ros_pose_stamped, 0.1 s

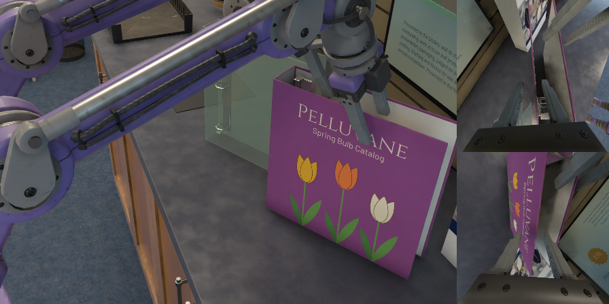R 666 -22 276, 44 10 -89, 77 47 43, 48. L 668 104 274, 28 -46 -84, -85 -53 0, 38. Camera 214 -609 743, 28 75 -60, 94 -34 0
right_pose: {position: {x: 0.6660, y: -0.0218, z: 0.2764}, orientation: {x: 0.490, y: 0.841, z: 0.156, w: 0.169}}
right_gripper: {position: 0.0480}
left_pose: {position: {x: 0.6677, y: 0.1042, z: 0.2743}, orientation: {x: 0.839, y: -0.467, z: 0.244, w: 0.136}}
left_gripper: {position: 0.0379}

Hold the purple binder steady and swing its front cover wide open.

right_pose: {position: {x: 0.6692, y: -0.0219, z: 0.2684}, orientation: {x: 0.490, y: 0.841, z: 0.155, w: 0.169}}
left_pose: {position: {x: 0.6694, y: 0.1003, z: 0.2673}, orientation: {x: 0.839, y: -0.468, z: 0.244, w: 0.136}}
